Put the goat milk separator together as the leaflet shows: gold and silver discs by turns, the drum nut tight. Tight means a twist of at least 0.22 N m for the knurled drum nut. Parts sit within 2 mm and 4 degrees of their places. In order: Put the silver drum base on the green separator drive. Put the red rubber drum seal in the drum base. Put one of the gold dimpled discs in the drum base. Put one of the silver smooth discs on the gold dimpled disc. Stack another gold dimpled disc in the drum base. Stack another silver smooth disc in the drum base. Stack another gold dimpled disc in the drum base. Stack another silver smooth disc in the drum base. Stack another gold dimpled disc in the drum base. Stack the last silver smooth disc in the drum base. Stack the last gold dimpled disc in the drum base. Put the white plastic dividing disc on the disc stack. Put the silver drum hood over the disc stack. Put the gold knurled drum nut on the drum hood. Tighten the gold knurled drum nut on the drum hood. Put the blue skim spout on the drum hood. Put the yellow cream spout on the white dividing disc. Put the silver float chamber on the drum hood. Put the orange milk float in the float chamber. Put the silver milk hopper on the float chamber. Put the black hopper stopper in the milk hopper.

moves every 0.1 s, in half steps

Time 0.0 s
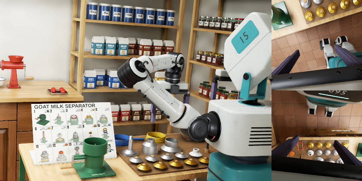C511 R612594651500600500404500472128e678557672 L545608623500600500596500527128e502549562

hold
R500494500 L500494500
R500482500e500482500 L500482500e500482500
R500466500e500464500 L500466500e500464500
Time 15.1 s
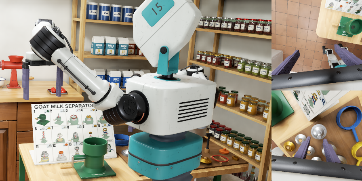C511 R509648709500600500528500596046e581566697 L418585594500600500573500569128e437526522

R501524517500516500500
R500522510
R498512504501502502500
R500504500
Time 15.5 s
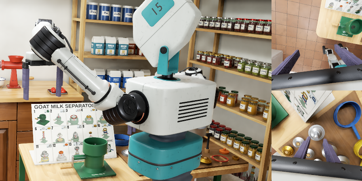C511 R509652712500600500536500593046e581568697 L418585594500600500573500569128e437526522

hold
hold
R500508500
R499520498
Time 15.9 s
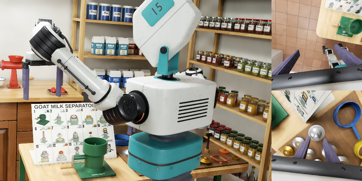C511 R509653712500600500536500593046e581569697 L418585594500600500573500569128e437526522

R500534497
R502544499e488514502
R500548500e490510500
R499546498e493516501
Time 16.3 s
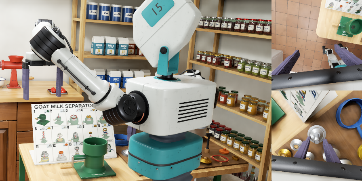C511 R509662711500600500536500593046e579571698 L418585594500600500573500569128e437526522

R500536500
R501524502
R500512500
hold
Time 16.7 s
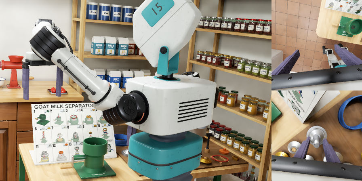C511 R509668711500600500536500593046e578574698 L418585594500600500573500569128e437526522

hold
R500500500500500500460
R500500500500500500460
R500500500500500500460
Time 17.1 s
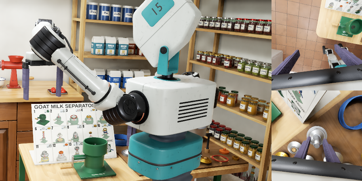C511 R509668711500600500536500593034e578574698 L418585594500600500573500569128e437526522

R500500500500500500460
R500500500500500500477
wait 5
R500486497
R499468496
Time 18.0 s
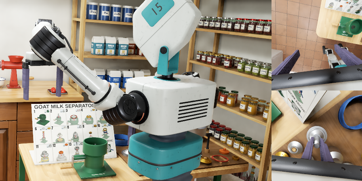C511 R509667711500600500536500593021e579574698 L417585594500600500573500569128e437526522

R489442486
R479420471
R467414455
R457420442
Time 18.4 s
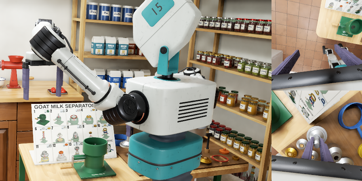C511 R505652705500600500536500593021e578567697 L418585594500600500573500569128e437526522

R450432430
R445440424e450466488
R444444422e445464485
R444446422e441464480
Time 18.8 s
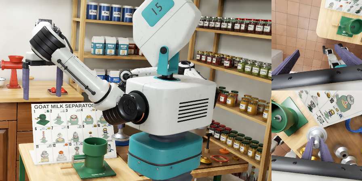C511 R493638689500600500536500593021e567560695 L418585594500600500573500569128e437526522

R441452422
R437460420498502501500
R437472417
R437486417
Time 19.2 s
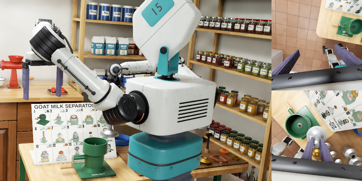C511 R480629671500600500537500593021e553555689 L418585594500600500573500569128e437526522

R440498420501500502500
R446504428
R460504450
R476500470
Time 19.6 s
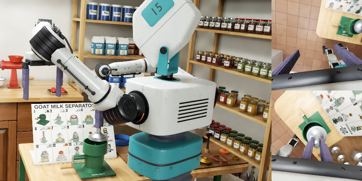C511 R468630656500600500537500593021e539555681 L417585594500600500573500569128e437526522

R490498487
hold
R500500500
hold
hold
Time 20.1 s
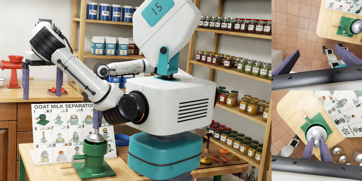C511 R467630654499600500537500593021e538555680 L417585594500600500573500569128e437526522

hold
R500508500
R499520498
R499532498
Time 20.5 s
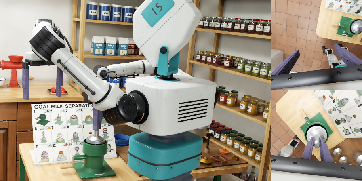C511 R467633654499600500537500593021e537556680 L418585594500600500573500569128e437526522

R499536498
R500530500
R500520500
R500508500
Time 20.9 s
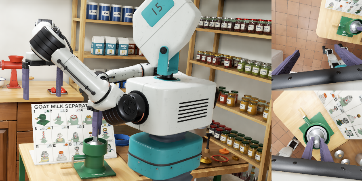C511 R467639654499600500537500593021e536559681 L417585594500600500573500569128e437526522

R500502500
hold
hold
R500506500
R500512500
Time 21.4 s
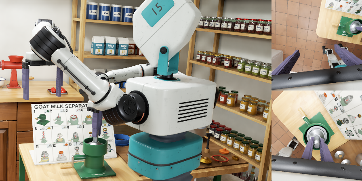C511 R467641654499600500537500593021e536560681 L418585594500600500573500569128e437526522

R500516500
R500514500
R500508500
hold
hold
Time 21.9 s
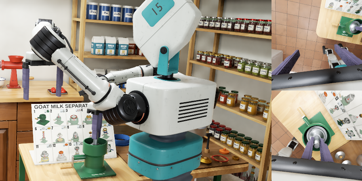C511 R467642654499600500537500593021e536561681 L418585594500600500573500569128e437526522

R500506500500500500523
hold
hold
hold
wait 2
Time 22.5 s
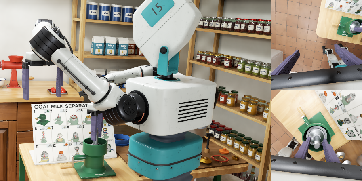C511 R467643654500600500537500593044e536562681 L417585594500600500573500569128e437526522

R500498500
R500488500
R500472500
R500450500
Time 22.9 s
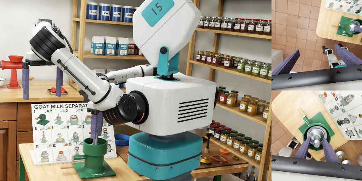C511 R467640654499600500537500593044e536560681 L417585594500600500573500569128e437526522

R503434500
R505438503e510466497
R512456506500500500494e517472502
R531482511500496500500e530486515
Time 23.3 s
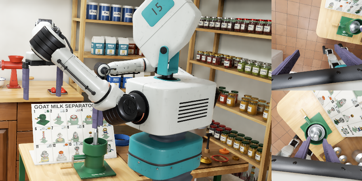C511 R468628655499600500537500593044e539553681 L418585594500600500573500569128e437526522

R553504519499492498500e546500530
R575520527499490498500e567502539 L500498500
R589526529500488500500e579508542
R596526531500486500500e587510539
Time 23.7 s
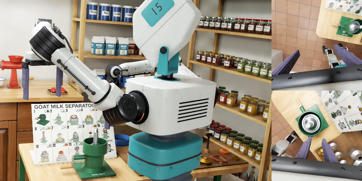C511 R483631660499600500530500596038e553554689 L417585594500600500573500569128e437526522

R597524533500486497500
R597524535500486497500
R597526535499486498500
R596528534499488498500
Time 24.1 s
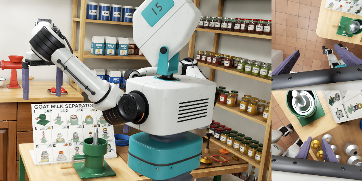C511 R505636668499600500519500598038e575557695 L417585594500600500573500569128e437526522

R596528534500488497500
R596528534500486497500
R597526533502486499500e605520488
R599526531500486500500
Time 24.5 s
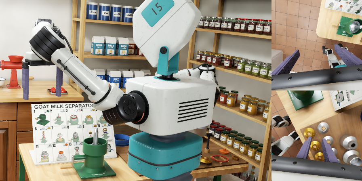C511 R526643675499600500509500600038e598563695 L417585594500600500573500569128e437526522

R597526533499486498500
R599528534500488497500
R597528535500488497500
R595528537500486497500
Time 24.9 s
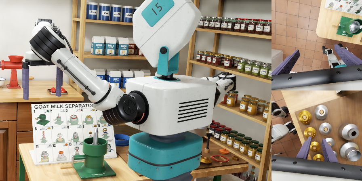C511 R548649683499600500499500600038e623572686 L417585594500600500573500569128e437526522

R595528537502486499500
R598526537502486499500
R598524537502486499500
R595524537500488497500e560530427
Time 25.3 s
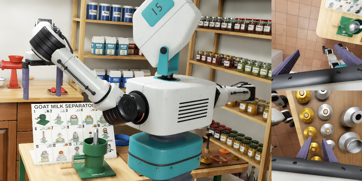C511 R569654691499600500488500599038e642580670 L417585594500600500573500569128e437526522

R593526536500488497500e545530434
R591526535502486499500
R594524532502486499500
R597526533502486499500
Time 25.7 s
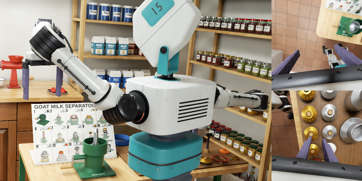C511 R590660699499600500478500598038e651585655 L417585594500600500573500569128e437526522

R597528535500486497500e521510453
R597528535499486498500e514510463
R595524537500486500500e510504471
R596524534502486499500e509504475
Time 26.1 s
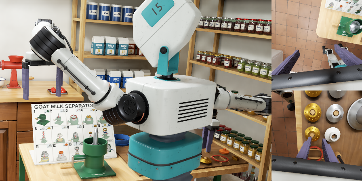C511 R611666707499600499468500595038e654587646 L417585594500600500573500569128e437526522

R593526531502488499500e505504483
R581524528502488499500e502500493
R564520523502490499500
R538520513
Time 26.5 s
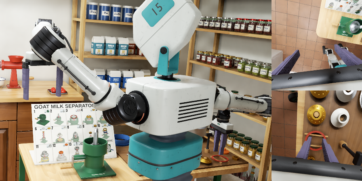C511 R629671713499600500460500592038e655587644 L417585594500600500573500569128e437526522

R518518506500498497500
R507510502
R500504500
hold
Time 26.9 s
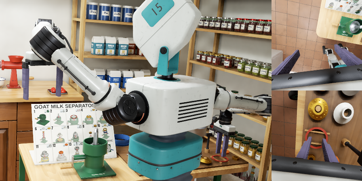C511 R631674714500600500459500591038e655587645 L417585594500600500573500569128e437526522

hold
R500508500
R500516500e499510498
R497522500
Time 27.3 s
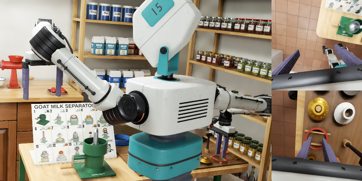C511 R631676713500600500459500591038e655587645 L417585594500600500573500569128e437526522

R499522498500500500520
R500516500
R500508500
hold
